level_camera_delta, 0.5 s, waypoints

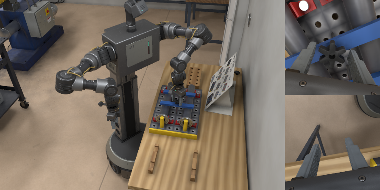R -207 1222 1204, 0 100 0, 23 0 97, 46. L 189 1238 1415, 0 100 -1, -63 1 77, 59. Base. Camera 2238, -2 64 77, 100 3 0

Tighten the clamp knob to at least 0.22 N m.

R500500500500499500500 L500499501500369500500 B500500500
